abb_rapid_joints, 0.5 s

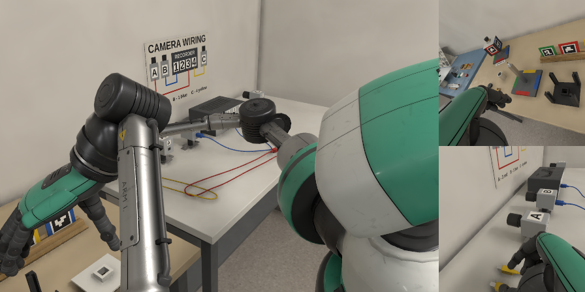R joints -27 98 26 77 46 -73 145, 476 -754 91, 52 -38 -77, -60 -80 -1, 13, tips 15 27 124, 15 67 126, 6 43 74, -10 40 67, -21 39 60. L joints 106 2 -57 86 54 -115 67, 491 -81 296, 0 0 -100, -100 0 0, 96, tips 15 12 123, 21 -106 124, 4 -106 125, -13 -107 122, -28 -104 102. Torso joints 204. Base. Camera 356 298 612, -15 -89 -43, -99 17 0
T_ROB_R: MoveAbsJ [-27.4,98.3,25.5,77.1,46.2,-73.5,145.1], vmax, fine, tool0;
T_ROB_R: g_MoveTo 13.5;
T_ROB_R: Set_thumb [15.0,26.5,124.3];
T_ROB_R: Set_index [15.3,66.5,125.8];
T_ROB_R: Set_middle [6.1,43.4,74.3];
T_ROB_R: Set_ring [-9.9,40.2,66.6];
T_ROB_R: Set_little [-20.8,39.2,59.8];
T_ROB_L: MoveAbsJ [106.4,1.6,-56.9,86.4,53.7,-115.2,67.2], vmax, fine, tool0;
T_ROB_L: g_MoveTo 96.0;
T_ROB_L: Set_thumb [15.0,12.0,123.1];
T_ROB_L: Set_index [21.1,-105.7,124.2];
T_ROB_L: Set_middle [4.0,-106.2,125.3];
T_ROB_L: Set_ring [-12.6,-106.9,121.5];
T_ROB_L: Set_little [-28.1,-104.4,102.2];
Set_torso [204.2];
Set_base [0.0,0.0,0.0];

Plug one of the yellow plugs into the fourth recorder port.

T_ROB_R: MoveAbsJ [-29.7,99.2,24.5,76.0,46.3,-71.3,147.0], vmax, fine, tool0;
T_ROB_R: g_MoveTo 13.3;
T_ROB_R: Set_thumb [15.2,26.5,124.3];
T_ROB_R: Set_index [15.2,66.3,125.8];
T_ROB_R: Set_middle [6.0,43.5,74.5];
T_ROB_R: Set_ring [-10.7,40.2,66.2];
T_ROB_R: Set_little [-20.5,39.3,59.8];
Set_base [0.2,0.2,0.0];
